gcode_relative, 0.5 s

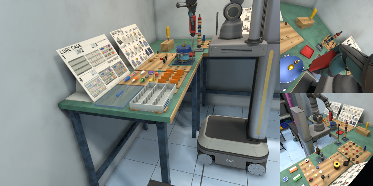R 297 32 1058, -4 0 -100, -1 -100 0, 35, tips 4 13 103, 16 60 105, 5 63 106. Base. Camera 59 1432 1223, 40 -82 -42, -91 -39 -11

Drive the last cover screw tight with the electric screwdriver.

G91 G1 X0.3 Y0.4 Z-0.1 A0.0 B0.0 C0.0 S20.6
M100 (thumb) -1.5 0.5 0.2
